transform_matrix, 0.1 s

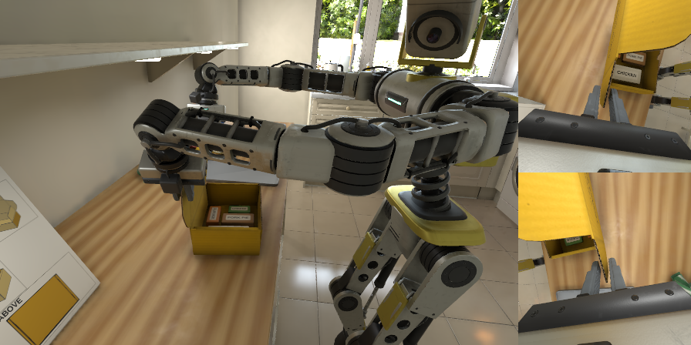R 592 -148 185, 2 29 -96, 100 0 2, 17. L 592 166 184, 0 -53 -85, -100 1 -1, 17. Base. Camera 448 740 487, -2 -92 -40, -100 1 2
right matrix: -0.003 1.000 0.019 0.592 0.958 -0.002 0.288 -0.148 0.288 0.019 -0.957 0.185; gripper: 0.017
left matrix: -0.018 -1.000 0.004 0.592 -0.850 0.013 -0.527 0.166 0.526 -0.013 -0.850 0.184; gripper: 0.017
base: 0.000 0.000 0.000

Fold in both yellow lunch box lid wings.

right matrix: -0.006 1.000 0.020 0.591 0.957 0.000 0.289 -0.149 0.289 0.021 -0.957 0.185; gripper: 0.019
left matrix: -0.018 -1.000 0.001 0.592 -0.851 0.015 -0.525 0.166 0.525 -0.010 -0.851 0.184; gripper: 0.016
